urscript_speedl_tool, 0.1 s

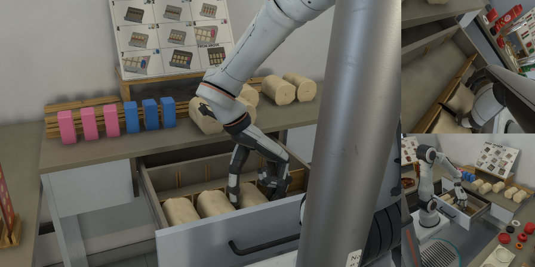R 126 518 685, -10 95 -31, 92 21 33, 83, tips 21 14 177, 34 119 178, 9 119 178, -14 57 94, -30 55 85. Base. Camera 583, -1 44 90, 100 1 0

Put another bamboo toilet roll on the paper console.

speedl(in_tool([-0.001, 0.002, 0.021, 0.00, 0.00, 0.00]), a=5)
rq_move(99)
set_thumb([0.000, 0.000, 0.000])
set_index([0.000, 0.000, 0.000])
set_middle([0.000, 0.000, 0.000])
set_ring([0.000, 0.000, 0.000])
set_little([0.000, 0.000, 0.000])
set_base([0.000, 0.000, 0.00])
